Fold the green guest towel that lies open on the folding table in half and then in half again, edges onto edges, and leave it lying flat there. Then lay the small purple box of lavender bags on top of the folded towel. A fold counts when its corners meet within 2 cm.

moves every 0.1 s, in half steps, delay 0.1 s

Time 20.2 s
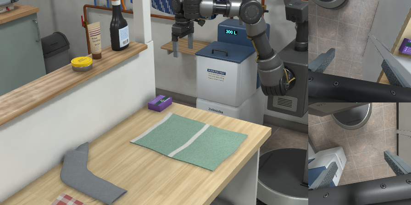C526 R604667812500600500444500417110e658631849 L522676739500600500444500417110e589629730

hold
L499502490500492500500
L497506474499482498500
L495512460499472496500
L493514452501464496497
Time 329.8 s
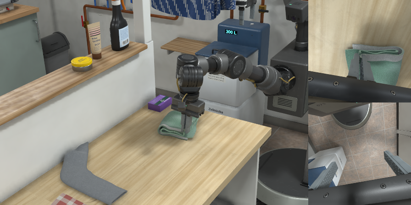C526 R604667812500600500444500417110e657631849 L517711624490599501417491555005e564668680

L505506496496498493500
L507502496495498491510
L507500496494500491500
L507500496494502493507
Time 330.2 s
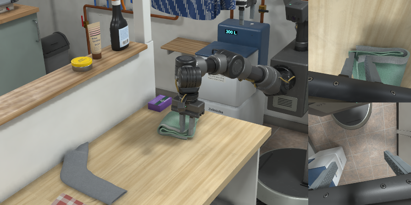C526 R604667812500600500444500417110e657631849 L518711623495600498416497555025e562668681

L507500496496500495500
L507500494496500495506
L507502494496500495500
L507500496496500495503
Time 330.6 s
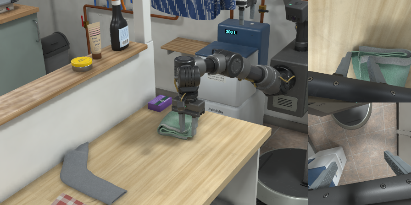C526 R604667812500600500444500417110e658631849 L520711622499600495417502555038e561668682

L505500496
L503500497
L501496498
L502488499
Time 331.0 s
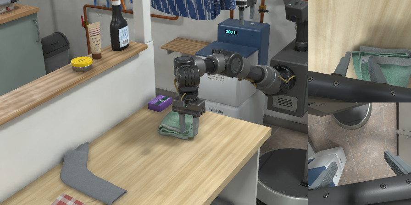C526 R604667812500600500444500417110e658631849 L520711622500600494417504555041e561668682

L502482499501500502500
L500476500503500503506
L496470501503500503500
L494468500503500503500
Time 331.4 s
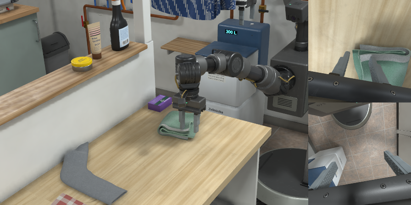C526 R604667812500600500444500417110e657631849 L520706622499600495417501555047e562668682

L494478500
hold
hold
hold
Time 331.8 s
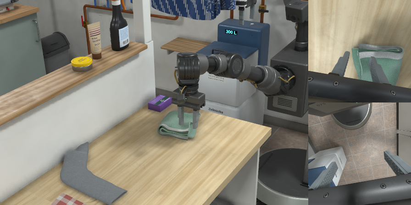C526 R604667812500600500444500417110e657631849 L519703621498600496417500555047e562669681

L500498500
hold
hold
hold
L483502498500508506500
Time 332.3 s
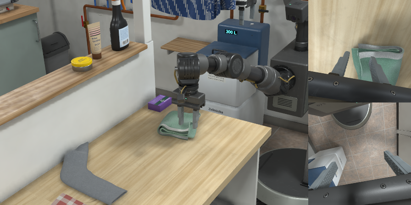C526 R604667812500600500444500417110e657631849 L519703621498600496417500555047e562669681

L466506497499516513500e495520489
L458512497500518516500
L458518499505516517500
L469526502509510516500
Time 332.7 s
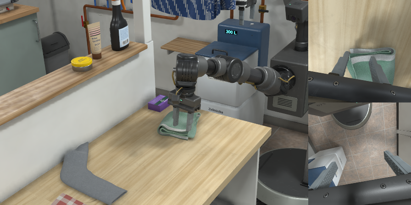C526 R603667812500600500444500417110e657631849 L512706621487599498424492564047e561673678

L484536502511502516500
L492534502509498512500
L498528501506500507500e499514490
L500516500503500503500e495516495
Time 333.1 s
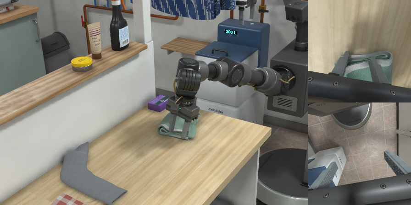C526 R604667812500600500444500417110e657631849 L509712621479598504426482564047e562675676

hold
hold
hold
L500506500499500498497
L500506500499500498503
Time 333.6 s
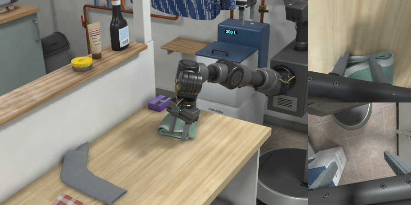C526 R604667812500600500444500417110e657631849 L509713621478597504426480564047e561677675

L498506501499498498500
L496506501499498496508
L496506501499498496500
L494506502499498496505
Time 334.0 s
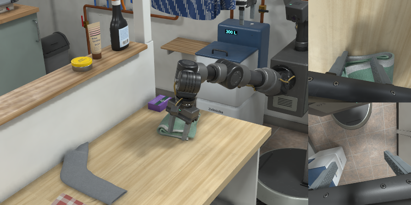C526 R604667812500600500444500417110e658631849 L509713621480598503425482564054e561677676

L495506504498496499500
L495506504498496499505
L495506504499498498500
L494506502499498496504
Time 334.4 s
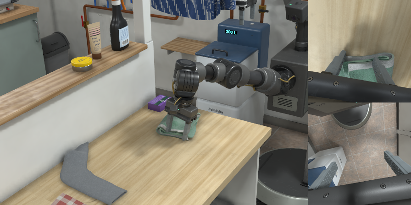C526 R604667812500600500444500417110e657631849 L508713622481598501423485562063e560677677

L494506502
L494506502499498498505
L492506502
L494506502499498498500
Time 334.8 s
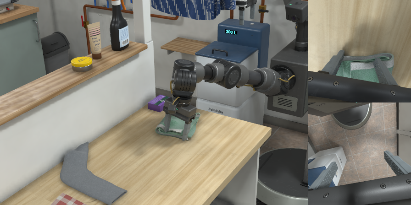C526 R604667812500600500444500417110e658631849 L508713622483598500422486561070e559677678

hold
L496506501
hold
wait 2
L498504501503500503500
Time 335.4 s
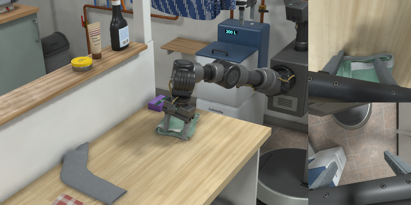C526 R604666812500600500444500417110e657631849 L507713623483599500422487561070e558678678

L498504499504500505500
L499504498504500507500
L499504498505500505495
L499504498505500503500
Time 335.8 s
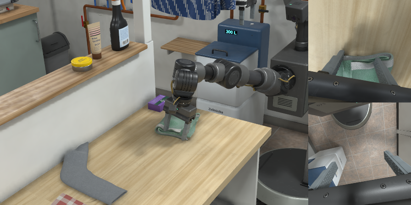C526 R604667812500600500444500417110e657631849 L507713623479598502423482561071e559677677

L501506498503502503494
L503506497
L503504497502502501496
L503506495502502501500
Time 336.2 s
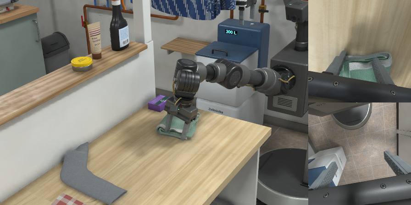C526 R604667812500600500444500417110e657631849 L508713622478597504424480562057e560677676

L505506495503502503496
L505506495
L505506495502502501496
L505506495502502501500
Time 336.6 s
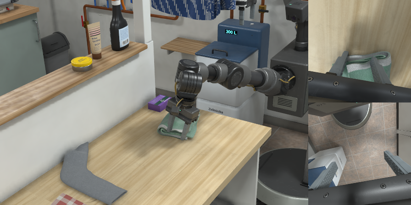C526 R604667812500600500444500417110e657631849 L509713622476597506425478562049e561677675

L505506496503504503496
L505506496503504503500
hold
L501506496502502501500
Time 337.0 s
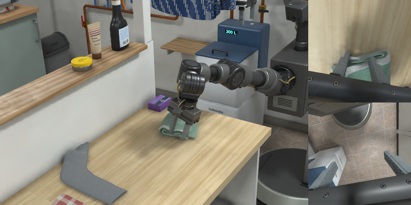C526 R604667812500600500444500417110e657631849 L509713621474596508427475564044e563676674

hold
L501506498
hold
hold
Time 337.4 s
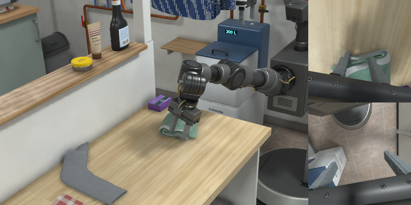C526 R604667812500600500444500417110e657631849 L510713621474596509428474564044e563677674

L503506495499498498503
L505508495499496496506
L505508495499496496500
L505506496499496496508
L505508495497496497500
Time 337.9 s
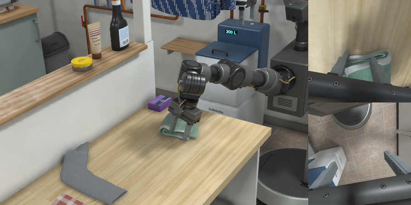C526 R604667812500600500444500417110e657631849 L510712621475597507426476563053e563676674

L505508495497496497505
L505508495499498496500
L505506495499498496500
L503498497496498495500
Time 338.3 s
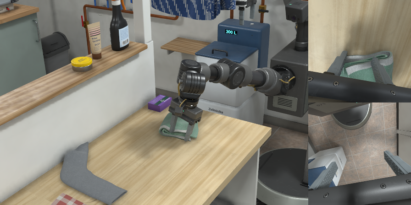C526 R604667812500600500444500417110e657631849 L511713620477597505424479562058e562676674

L501488498496500493497
L504476501493504489500
L513470501489504489503
L519472501491494488500
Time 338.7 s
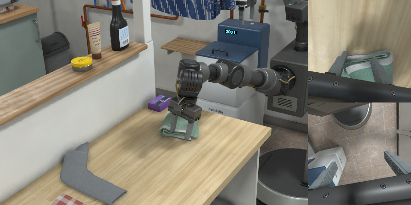C526 R603667811500600500444500417110e657631849 L512710620482598502423485562055e562676676

L523480500493484489506
L525484499495478491500
L527486499495478491500
L527486499495480491500
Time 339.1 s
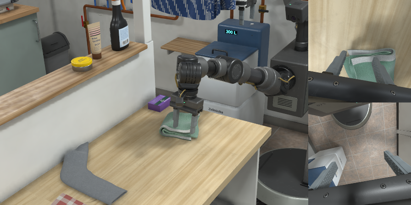C526 R604667812500600500444500417110e657631849 L516706620490599496417494556061e561672679

L521488501495482491500
L513492501
L504498501499496498503
hold
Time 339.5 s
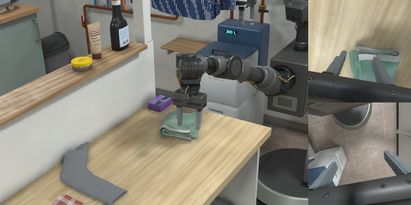C526 R604667812500600500444500417110e657631849 L520703620496600492411500546061e561671681

hold
hold
hold
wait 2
L502508501502490501483
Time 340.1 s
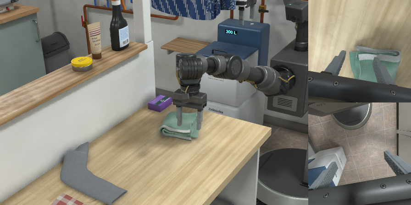C526 R604667812500600500444500417110e657631849 L520703620496600492411500546064e561671681

L503520503505480505472
L504530505506480509500
L503532503506484509500
L503530503504490507500
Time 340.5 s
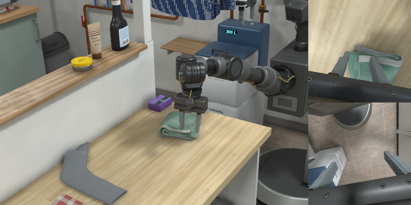C526 R604667812500600500444500417110e657631849 L521709620492600495406494534036e561671679

L501526502504496505500
L500516500
L500506500
hold
